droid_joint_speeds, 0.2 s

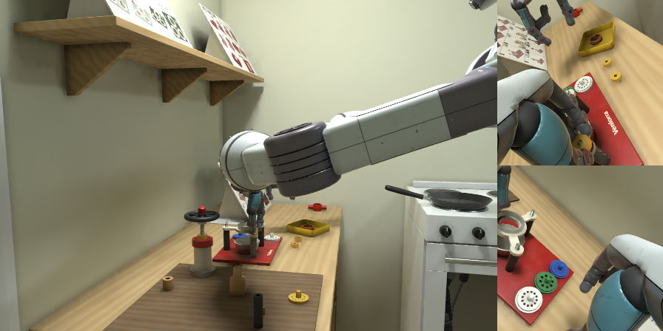R joints 79 66 -72 101 68 -49 15, 727 -357 164, 0 0 -100, 93 38 0, 38, tips 22 18 153, 21 98 155, 8 54 93. L joints 86 25 -83 82 90 -54 -31, 731 -77 116, -1 2 -100, -16 99 2, 18, tips 21 -37 153, 34 -75 155, 9 -76 154. Torso joints 523. Base. Camera 281 1089 457, 37 -92 -12, -93 -37 -1

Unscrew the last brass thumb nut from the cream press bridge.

[-0.01, 0.00, 0.00, 0.00, -0.01, 0.00, 0.00, 0.68, 0.000, 0.000, 0.000, 0.000, 0.000, 0.000, 0.000, 0.000, 0.000, -0.07, 0.14, -0.02, 0.42, -1.14, 0.23, 1.89, 0.98, 0.000, 0.000, 0.000, 0.000, 0.000, 0.000, 0.000, 0.000, 0.000, 0.002, 0.000, 0.000, 0.00]
